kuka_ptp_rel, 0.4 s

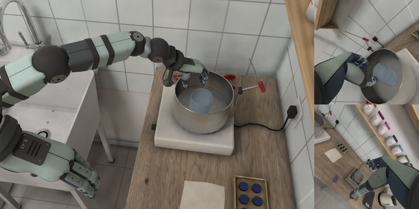R joints 159 -15 60 55 77 -47 -22, 470 63 529, 0 0 -100, 100 0 0, 81, tips 13 -10 103, 18 89 104, 3 90 105, -11 90 102. L joints 116 24 -36 43 -28 -20 17, 670 547 259, 14 6 -99, -92 -37 -15, 39, tips 12 -13 104, 17 -65 105, 3 -65 105, -11 -66 102. Torso joints 810. Camera 650 -110 958, -10 62 -78, 99 15 -1

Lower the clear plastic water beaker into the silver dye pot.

R: PTP_REL {A1 -0.03, A2 -0.14, A3 -0.11, A4 -0.17, A5 -0.03, A6 -0.10, A7 -0.04}
L: PTP_REL {A1 8.75, A2 -6.49, A3 -7.78, A4 15.01, A5 -3.98, A6 5.21, A7 -0.08}
L: GRIP(69.7)
L: SET_thumb({thumb_x -0.5, thumb_y 14.3, thumb_z 0.1})
L: SET_index({index_x 0.1, index_y -13.9, index_z 0.1})
L: SET_middle({middle_x -0.4, middle_y -13.8, middle_z 0.1})
L: SET_ring({ring_x 0.0, ring_y -13.5, ring_z 0.1})
